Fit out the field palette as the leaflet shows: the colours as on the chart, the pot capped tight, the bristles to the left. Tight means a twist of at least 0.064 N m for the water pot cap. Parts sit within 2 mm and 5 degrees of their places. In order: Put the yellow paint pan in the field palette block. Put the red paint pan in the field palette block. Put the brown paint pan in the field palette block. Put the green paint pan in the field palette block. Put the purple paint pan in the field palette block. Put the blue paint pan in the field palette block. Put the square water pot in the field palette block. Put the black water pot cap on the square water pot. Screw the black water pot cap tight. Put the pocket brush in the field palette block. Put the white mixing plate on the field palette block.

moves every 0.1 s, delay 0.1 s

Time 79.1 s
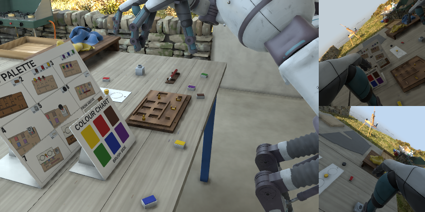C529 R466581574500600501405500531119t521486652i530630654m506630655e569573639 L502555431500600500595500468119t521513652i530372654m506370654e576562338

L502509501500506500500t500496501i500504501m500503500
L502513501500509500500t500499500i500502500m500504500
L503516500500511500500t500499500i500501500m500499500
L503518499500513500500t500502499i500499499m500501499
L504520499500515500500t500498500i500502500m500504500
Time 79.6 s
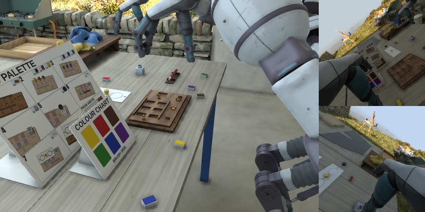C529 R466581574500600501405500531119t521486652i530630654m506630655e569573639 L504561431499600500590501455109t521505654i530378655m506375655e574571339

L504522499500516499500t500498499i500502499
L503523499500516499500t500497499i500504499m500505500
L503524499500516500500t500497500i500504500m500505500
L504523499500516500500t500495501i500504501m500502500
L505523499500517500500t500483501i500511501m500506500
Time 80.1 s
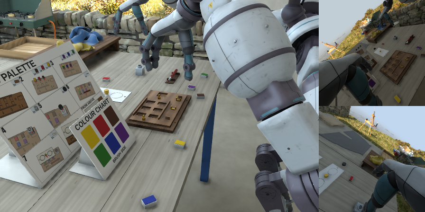C529 R466581574500600501405500531119t521486652i530630654m506630655e569573639 L505572431499600501574501432099t522502653i530382655m506382654e572590341

L505522500500517499500t500498500i500503500m500503500
L505522501500517499500t500500499i500501499m500505500
L504522501499516499500t500498500i500501500m500503500
L504522500500516500500t500484500i500510501m500506500
L504523500500516500500t500500499i500502500m500502500
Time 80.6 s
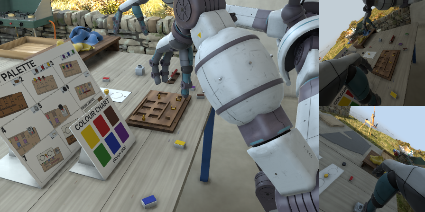C529 R466581574500600501405500531119t521486652i530630654m506630655e569573639 L508584431500600500551500414084t522493654i530389655m506388654e571605345

L505523500500516500500t500502499i500501499m500504500
L505523500499517499500t500498500i500501500m500503500
L504522500500517499500t501484500i500509500m500506500
L504520500500517499500t500498500i500502500m500502500
L504520499500516500500t500503500i500501500m500504500e507505499
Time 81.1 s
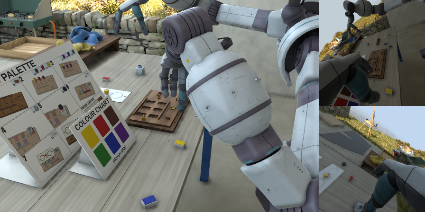C529 R467581574500600501405500531119t521486652i530630654m506630655e569573639 L510595431500600501524501403065t522481654i530398655m506395655e572615348

L504521498499516500500t499504500i500501500m500502500e510496494
L504522499500516500500t500502500i500499500m499500500e508497496
L503522499500516500500t500494500i500503500m500501500e504501499
L503522500500517500500t500499500i500501500m500502500e505497497
L504523500500517499500t500497500i500504500m500505500e507490493
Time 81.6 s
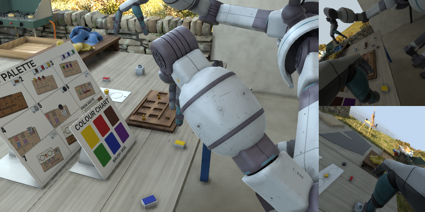C529 R467581574500600501405500531119t521486652i530630654m506630655e569573639 L512606430500600501495501400066t522484654i530398655m506397655e576617347

L505522501500516499500t500497500i500505500m500505500e504491495
L504522501500515500500m500505500
L503519501500514500500t500496500i500505500m500505500
L503516501499512500500t500497500i500505500m500505500e501492496
L503513500499510500500t500496500i500505500m500505500e501489495
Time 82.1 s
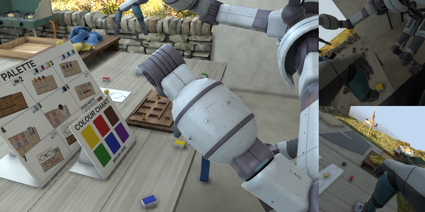C529 R466581574500600501405500531119t521486652i530630654m506630655e569573639 L514617431500600501469501405055t522480654i530405655m506404655e577615346

L503509500500508500500t500496500i500505500m500505500e500491497
L502507500500505500500t500496500m500504500
L501504500500503500500t500497499i500504499m500501499
Lt500490498i500507498m500503499
Lt499499500i500499500m500501500
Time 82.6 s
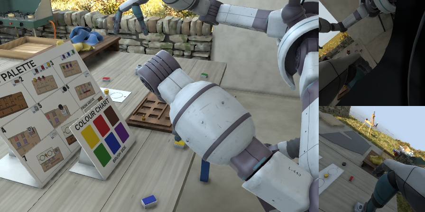C529 R466581574500600501405500531119t521486652i530630654m506630655e569573639 L515621431500600500459500409043t522474653i530412654m506410654e577612345

Li500497501
hold
Lt500501500i500499500
Le502495497
Le503483493
L500500499e506474489
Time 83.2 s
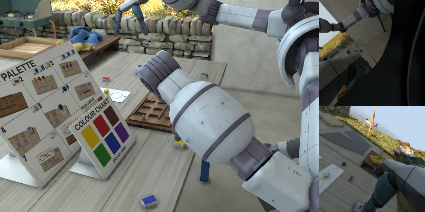C529 R466581574500600501405500531119t521486652i530630654m506630655e569573639 L515621431500600500459500409042t521473653i530411655m506411654e577612345

Le507473489
L500500500e507474490
Le505476492
Le503478494
Le503481495
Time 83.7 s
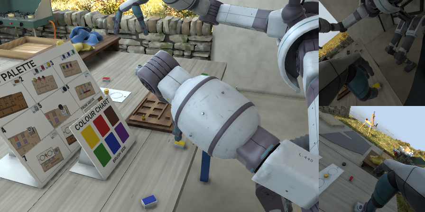C529 R467581574500600501405500531119t521486652i530630654m506630655e569573639 L515621431500600500459500409042t521473653i530411655m506411654e580599340

Le504483495
Le503483496
Le502485497
Le501486498
Le503488497
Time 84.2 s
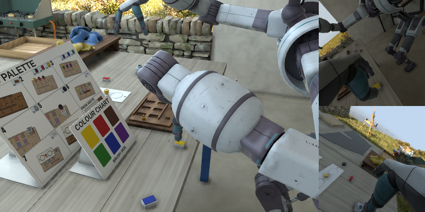C529 R467581574500600501405500531119t521486652i530630654m506630655e569573639 L515621431500600500459500409042t521473653i530411655m506411654e581590337

hold
Le502490498
hold
Le500489499
hold
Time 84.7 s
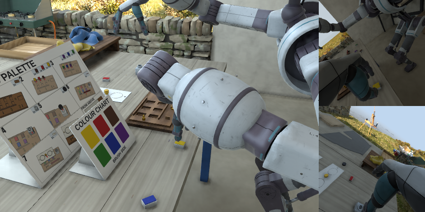C529 R466581574500600501405500531119t521486652i530630654m506630655e569573639 L515621431500600500459500409042t521473653i530411655m506411654e582584336

Le502491498
hold
Le500491499
hold
Le500493499
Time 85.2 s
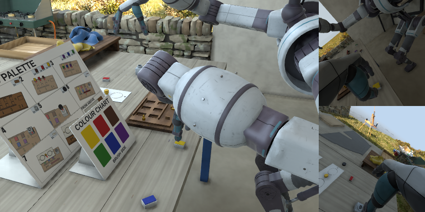C529 R467581574500600501405500531119t521486652i530630654m506630655e569573639 L515621431500600500459500409042t521473653i530411655m506411654e583581336

hold
Le500493499
hold
hold
Le500495499
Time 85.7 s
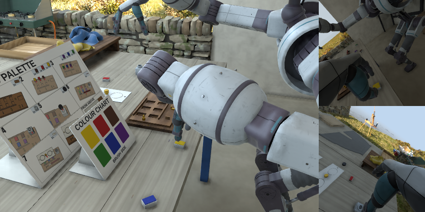C529 R466581574500600501405500531119t521486652i530630654m506630655e569573639 L515621431500600500459500409042t521473653i530411655m506411654e583578336

hold
Re500500500 Le500493500
hold
hold
Re499500500 Le501495500
